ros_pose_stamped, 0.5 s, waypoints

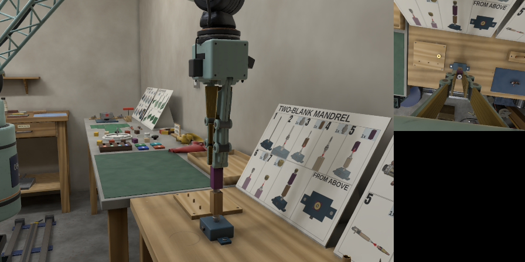R 669 -780 180, 0 0 -100, 1 -100 0, 19. Camera 394 -1458 346, 32 94 -15, 95 -32 0
pose: {position: {x: 0.6693, y: -0.7800, z: 0.1799}, orientation: {x: 1.000, y: 0.007, z: -0.001, w: 0.000}}
gripper: {position: 0.0192}

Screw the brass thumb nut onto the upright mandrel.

pose: {position: {x: 0.6692, y: -0.7802, z: 0.1927}, orientation: {x: 1.000, y: 0.007, z: 0.000, w: 0.000}}
gripper: {position: 0.0242}
